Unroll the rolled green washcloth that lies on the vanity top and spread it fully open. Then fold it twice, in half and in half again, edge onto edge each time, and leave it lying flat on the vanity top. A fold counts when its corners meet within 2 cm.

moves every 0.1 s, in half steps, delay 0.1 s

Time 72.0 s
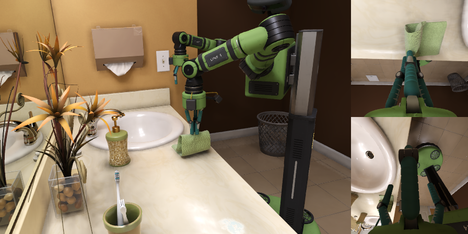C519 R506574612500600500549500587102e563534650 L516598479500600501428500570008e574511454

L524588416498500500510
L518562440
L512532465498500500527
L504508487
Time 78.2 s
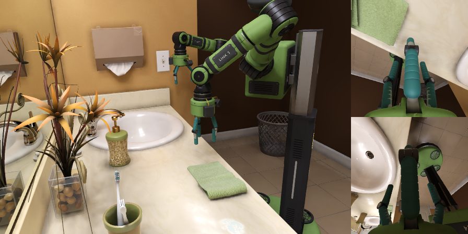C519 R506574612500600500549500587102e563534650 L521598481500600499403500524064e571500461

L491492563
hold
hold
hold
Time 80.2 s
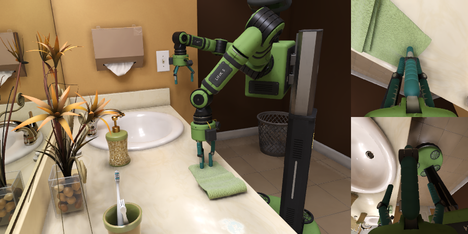C519 R506574613500600500549500587102e563534650 L522616460503600491401505515022e565506458

L498508502502496502491
L500510502502496502492
L500510502500496500494
L500510502500496500494
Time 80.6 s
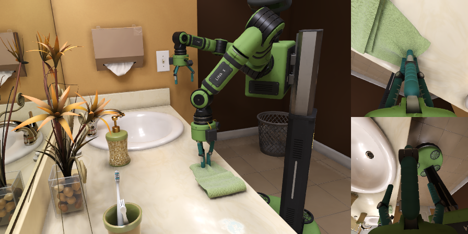C519 R506574612500600500549500587102e563534650 L522616460503600491401504513011e565506458

L498510502502496500495
L498510502502496500500
hold
hold
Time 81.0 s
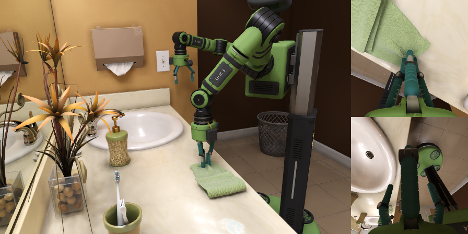C519 R506574613500600500549500587102e563534650 L522616460503600491401504511010e565506458

hold
hold
L500510502
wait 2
L503474493504502501500
L503436485508504501500e562478503
L506402475511506502500
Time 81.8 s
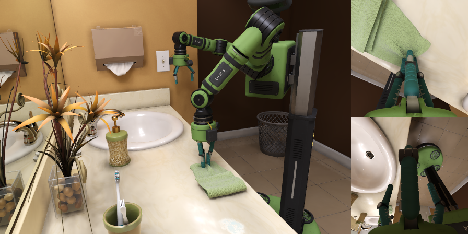C519 R506574613500600500549500587102e563534650 L522616460503600491401504511010e565506458

L509380472511508504500
L512376467511508504500
L514378463511508502500
L512380455508508501500
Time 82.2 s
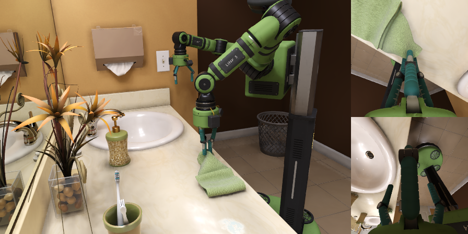C519 R506574612500600500549500587102e563534650 L523597455500600497401501515010e582500460

L515380449506510499500e565496511
L518380442502510500500e564524495
L521380437500510500500e558542485
L522382433500508500500e545548480
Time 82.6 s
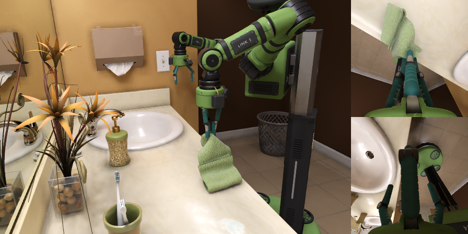C519 R506574612500600500549500587102e563534650 L525579447500600500402500520010e592502460

L522386433500508500500e527548479
L519386438e512546477
L518386444500504498500e495526485
L515386450
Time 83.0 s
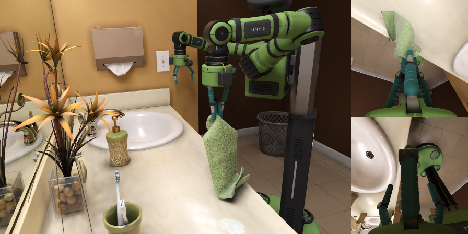C519 R506574612500600500549500587102e563534650 L529561437499600500403499524010e596509457

L513394457500502498500
L507422472
L503456485
hold
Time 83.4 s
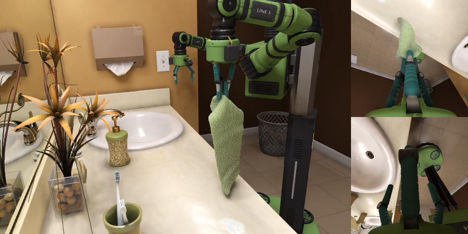C519 R506574612500600500549500587102e563534650 L531546431500600501403500524010e593506458

hold
hold
hold
hold
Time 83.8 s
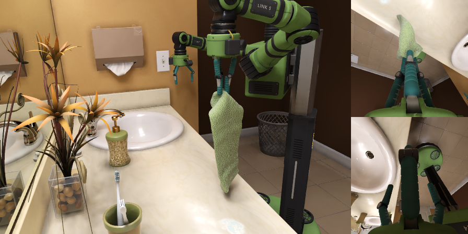C519 R506574612500600500549500587102e563534650 L531545431500600500403500525010e592506458

hold
hold
hold
hold
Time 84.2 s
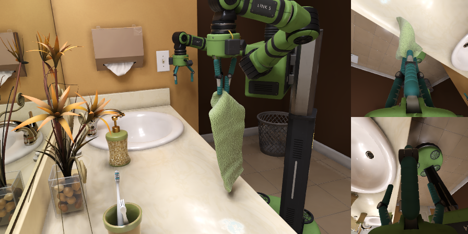C519 R506574612500600500549500587102e563534650 L531545431500600500403500524010e592506458

hold
hold
hold
hold
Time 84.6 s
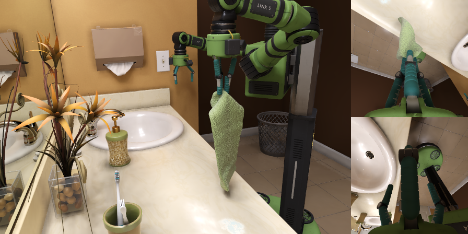C519 R506574612500600500549500587102e563534650 L531545431500600500403500524010e592506458

hold
hold
hold
hold
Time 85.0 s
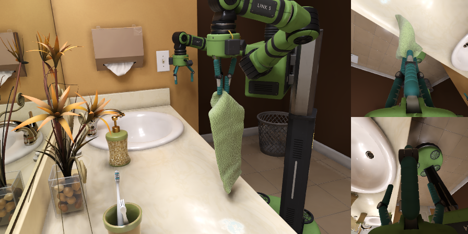C519 R506574612500600500549500587102e563534650 L531545431500600500403500524010e592506458

hold
hold
hold
hold
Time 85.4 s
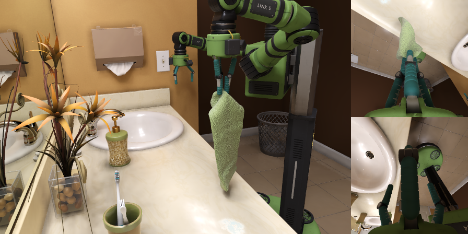C519 R506574612500600500549500587102e563534650 L531545431500600500403500524010e592506458

hold
hold
hold
hold
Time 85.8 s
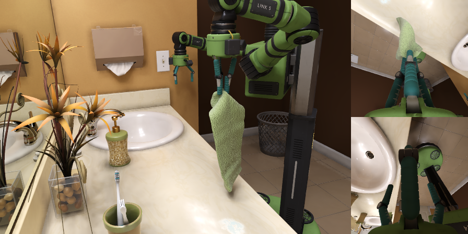C519 R506574612500600500549500587102e563534650 L531545431500600500403500524010e592506458

hold
hold
hold
hold
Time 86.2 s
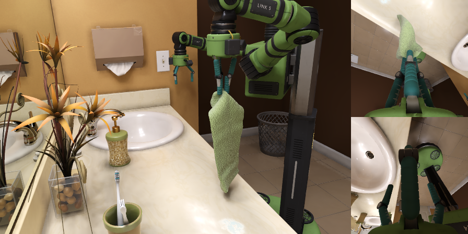C519 R506574612500600500549500587102e563534650 L531545431500600500403500524010e592506458

hold
hold
hold
hold
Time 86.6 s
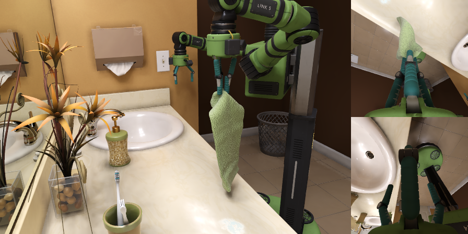C519 R506574612500600500549500587102e563534650 L531545431500600500403500524010e592506458

hold
hold
hold
hold
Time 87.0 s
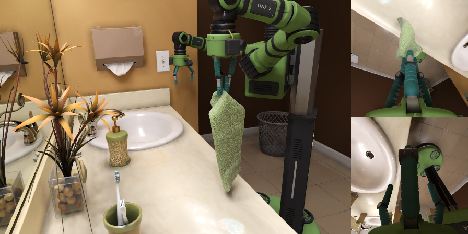C519 R506574612500600500549500587102e563534650 L531545431500600500403500524010e592506458

hold
hold
hold
hold
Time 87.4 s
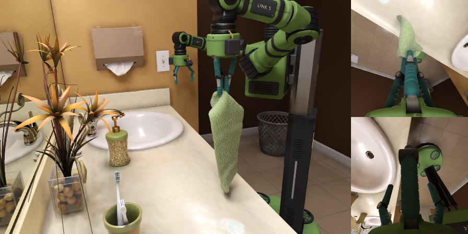C519 R506574612500600500549500587102e563534650 L531545431500600500403500524010e592506458

hold
hold
hold
hold
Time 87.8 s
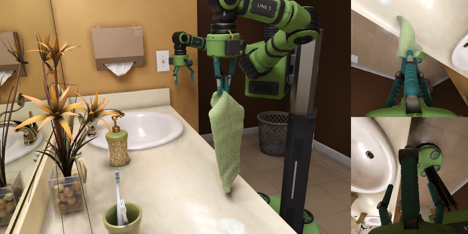C519 R506574612500600500549500587102e563534650 L531545431500600500403500524010e592506458

hold
hold
hold
hold
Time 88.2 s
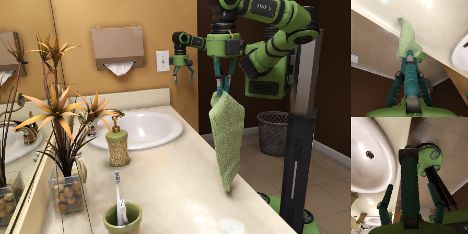C519 R506574612500600500549500587102e563534650 L531545431500600500403500524010e592506458

hold
hold
hold
hold
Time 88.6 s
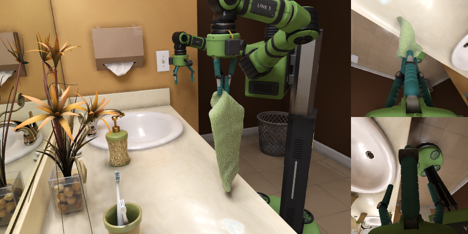C519 R506574612500600500549500587102e563534650 L531545431500600500403500524010e592506458

hold
hold
hold
hold
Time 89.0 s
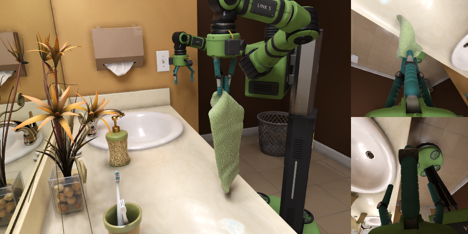C519 R506574612500600500549500587102e563534650 L531545431500600500403500524010e592506458

hold
hold
hold
hold
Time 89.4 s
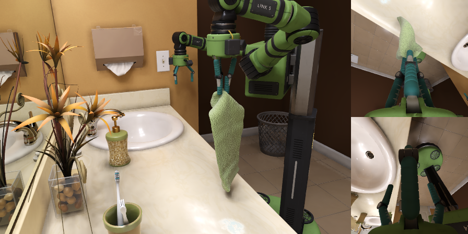C519 R506574612500600500549500587102e563534650 L531545431500600500403500524010e592506458

hold
hold
L496498501500514500500
L492498501500526500500
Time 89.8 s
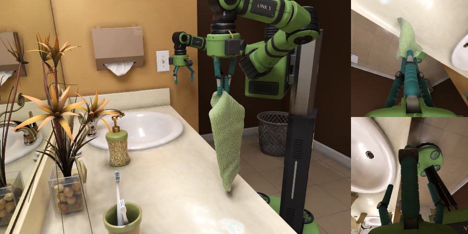C519 R506574612500600500549500587102e563534650 L531545431500600500403500524010e592506458

L490498500500538500500
L488498500500542500500
L488496500500544500500
L488496502500544500500
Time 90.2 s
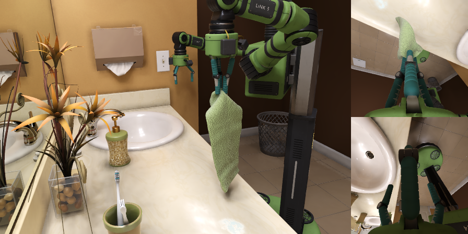C519 R506574612500600500549500587102e563534650 L529544431500600500409500542009e591507457

L488498502498546500500
L488498502498546500500
L488498502500546500500
L488498502500542500500
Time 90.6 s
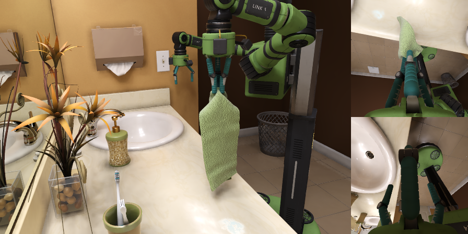C519 R506574612500600500549500587102e563534650 L527544431500600500422500562009e589509456

L492498501500530500500
L496498501500518500500
hold
hold
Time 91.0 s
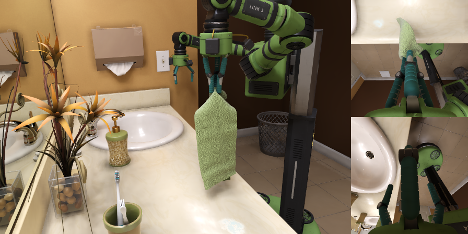C519 R506574612500600500549500587102e563534650 L526544431500600500432500574009e588510455

L500500500
hold
hold
hold
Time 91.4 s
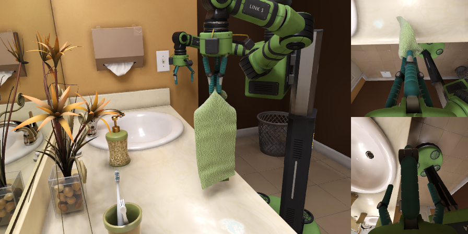C519 R506574612500600500549500587102e563534650 L526544431500600500433500574009e588510455

hold
hold
hold
hold
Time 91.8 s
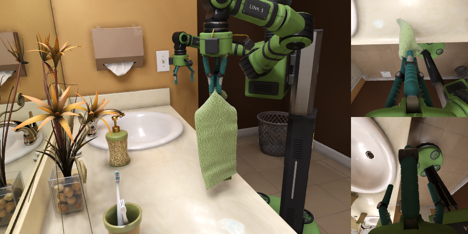C519 R506574612500600500549500587102e563534650 L526544431500600500433500574009e588510455

hold
hold
hold
hold
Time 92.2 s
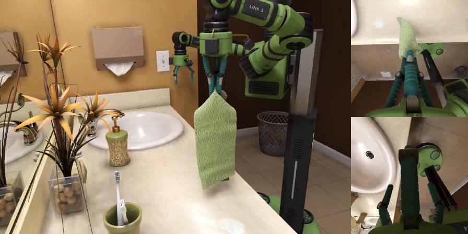C519 R506574612500600500549500587102e563534650 L526544431500600500433500574009e588510455

hold
hold
hold
hold
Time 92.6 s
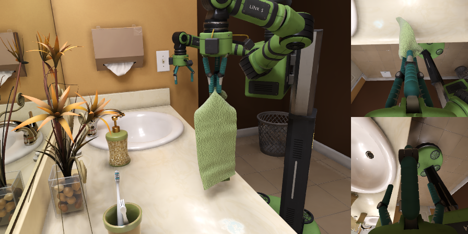C519 R506574612500600500549500587102e563534650 L526544431500600500433500574009e588510455

hold
hold
hold
hold
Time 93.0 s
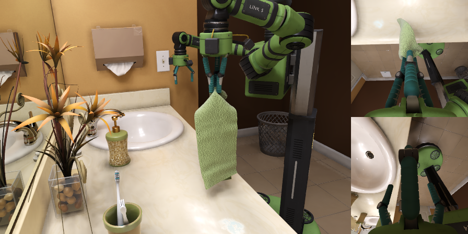C519 R506574612500600500549500587102e563534650 L526544431500600500433500574009e588510455

hold
hold
hold
hold
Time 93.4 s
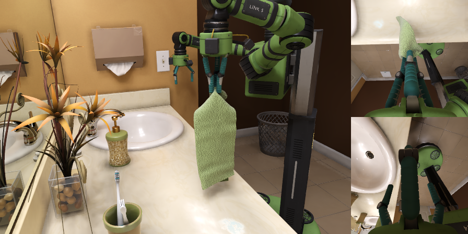C519 R506574612500600500549500587102e563534650 L526544431500600500433500574009e588510455

hold
hold
hold
hold
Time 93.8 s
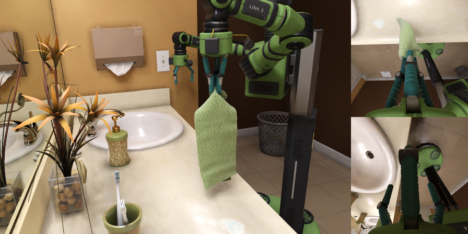C519 R506574612500600500549500587102e563534650 L526544431500600500433500574009e588510455

hold
L495522527500496500500
L490546555500490500500
L486568578500484500500
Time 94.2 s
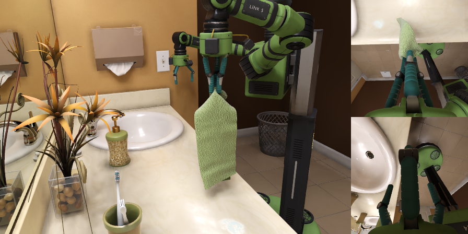C519 R506574612500600500549500587102e563534650 L526545433500600500433500574009e589510455

L483576588500482500500
L482576591500480500500
L482576593502480500500
L482576593502478502500
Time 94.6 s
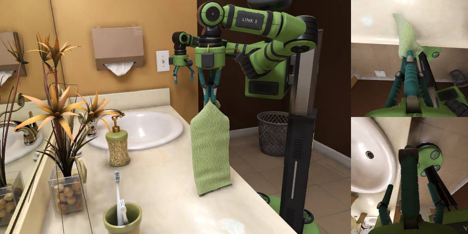C519 R506574612500600500549500587102e563534650 L523556446500600499426501567009e591512455

L482576593502476502500e490526488
L480574593502474502500e481528485
L480574593502472500500e471522487
L480574593500472500500e464512490
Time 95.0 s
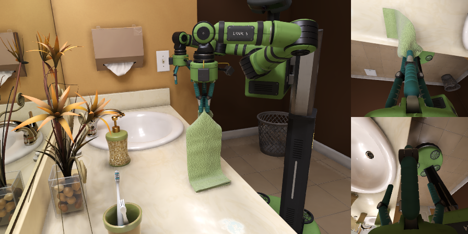C519 R506574612500600500549500587102e563534650 L520568460500600500418500557009e589516453

L480576591500472500500
L481578589500474500500
L483580584502476500500
L482582580502478500500
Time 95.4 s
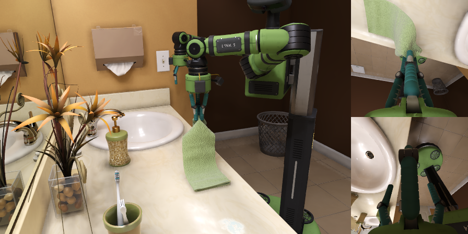C519 R506574612500600500549500587102e563534650 L517580474500600499411501545009e581516452

L483584576502478502500e435506500
L483586574500480502500e427508501
L485588572500480502500
L485588572500480500500
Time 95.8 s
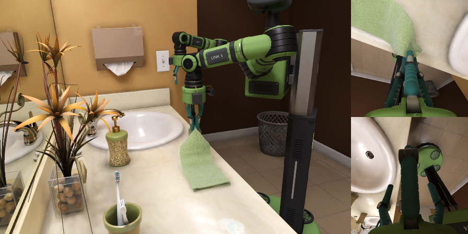C519 R506574612500600500549500587102e563534650 L514593486500600500406500534009e570518452

L485588572500480500500
L485588572500480500500
L484584570502480502516
L489560551
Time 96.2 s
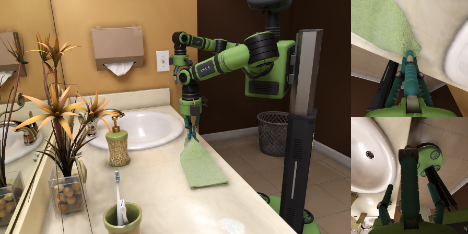C519 R506574612500600500549500587102e563534650 L511607496500600499403501525010e556524452

L493532530500490502535
L498510511500496500500
L500494502500498500524
L504466497500502500500
